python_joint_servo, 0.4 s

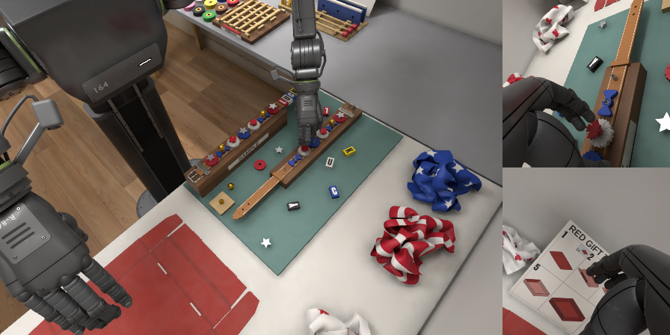R joints 129 48 -110 96 89 -72 48, 572 -220 401, 0 0 -100, 100 0 0, 81, tips 13 -10 103, 18 89 104, 3 89 105, -11 90 102, -24 88 86. L joints 91 79 -118 119 73 -30 4, 436 276 85, 0 1 -100, -76 65 0, 40, tips 13 -13 104, 20 -66 106, 5 -66 105, -9 -34 55, -18 -33 49. Torso joints 735. Base. Camera 772 -135 723, -46 31 -83, 67 74 -9
right.servo_j([2.245, 0.838, -1.913, 1.681, 1.554, -1.252, 0.842])
right.gripper.move(0.081)
right.move_thumb(0.013, -0.010, 0.103)
right.move_index(0.018, 0.089, 0.104)
right.move_middle(0.003, 0.089, 0.105)
right.move_ring(-0.011, 0.090, 0.102)
right.move_little(-0.024, 0.088, 0.086)
left.servo_j([1.593, 1.380, -2.056, 2.079, 1.281, -0.524, 0.072])
left.gripper.move(0.040)
left.move_thumb(0.013, -0.013, 0.104)
left.move_index(0.020, -0.066, 0.106)
left.move_middle(0.005, -0.066, 0.105)
left.move_ring(-0.009, -0.034, 0.055)
left.move_little(-0.018, -0.033, 0.049)
torso.move(0.735)
base.move(0.000, 0.000, 0.000)

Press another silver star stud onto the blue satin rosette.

right.servo_j([2.245, 0.839, -1.913, 1.684, 1.552, -1.250, 0.844])
left.servo_j([1.597, 1.347, -2.061, 2.059, 1.654, -0.555, -0.491])
left.move_ring(-0.009, -0.033, 0.056)
left.move_little(-0.018, -0.034, 0.049)
torso.move(0.736)
